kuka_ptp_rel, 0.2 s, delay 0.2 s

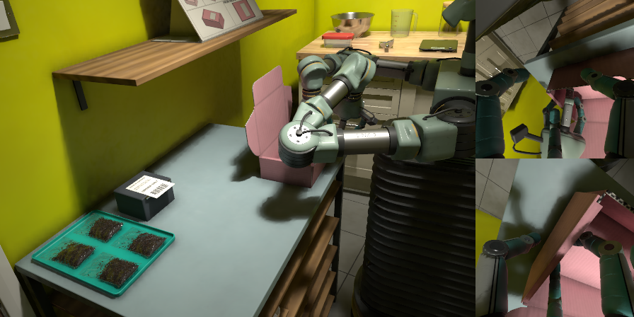R joints 94 9 -82 95 -128 122 135, 458 27 839, 0 1 -100, 1 100 1, 46, tips 0 -32 146, 27 16 146, -27 16 146. L joints 87 31 -56 141 -127 121 161, 346 60 901, 21 -34 -92, -2 94 -35, 84, tips 0 50 147, 42 -25 146, -44 -25 147. Torso joints 181. Base. Camera 87 1147 1413, 45 -75 -48, -88 -47 -8

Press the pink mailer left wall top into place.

R: PTP_REL {A1 0.25, A2 -0.01, A3 0.07, A4 -0.11, A5 0.16, A6 0.14, A7 -0.14}
R: GRIP(46.6)
L: PTP_REL {A1 1.01, A2 4.38, A3 0.96, A4 -2.59, A5 3.48, A6 0.52, A7 -5.88}
L: GRIP(59.5)
L: SET_thumb({thumb_x 0.0, thumb_y -6.5, thumb_z -0.5})
L: SET_index({index_x -5.7, index_y 4.1, index_z -1.0})
L: SET_middle({middle_x 7.1, middle_y 3.9, middle_z -1.0})
